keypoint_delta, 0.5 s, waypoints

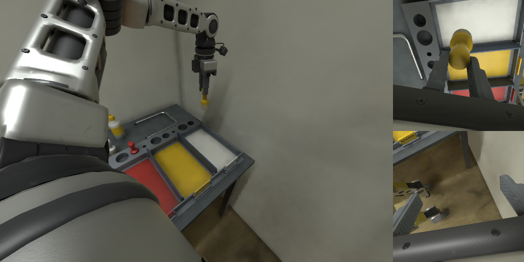R 355 182 53, -25 84 49, 89 0 45, 110. L 29 242 523, 0 100 0, 34 0 -94, 27. Base. Head 42 42. Camera 1361, 0 67 74, 100 0 0

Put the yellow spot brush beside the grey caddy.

R500500500 L500500500497500509503500492 B504500534
